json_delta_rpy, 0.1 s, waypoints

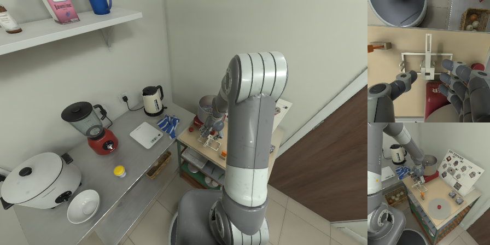R 538 9 1010, 2 3 -100, 55 84 4, 47, tips 0 -36 176, 30 34 178, 0 34 178, -30 34 179. Base. Camera 17 161 1745, 64 4 -76, 6 -100 0

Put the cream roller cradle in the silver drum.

{"arm": {"position": {"x": -1.0, "y": -1.7, "z": -16.0}, "rotation": {"roll": 0.0, "pitch": -0.1, "yaw": -0.5}, "thumb": {"thumb_x": 0.0, "thumb_y": -0.4, "thumb_z": -0.1}, "index": {"index_x": 0.0, "index_y": 0.5, "index_z": -0.1}, "middle": {"middle_x": 0.0, "middle_y": 0.2, "middle_z": -0.1}, "ring": {"ring_x": 0.0, "ring_y": 0.2, "ring_z": -0.1}}, "base": {"forward": 0.5, "left": 0.0, "turn_left": 0.0}}
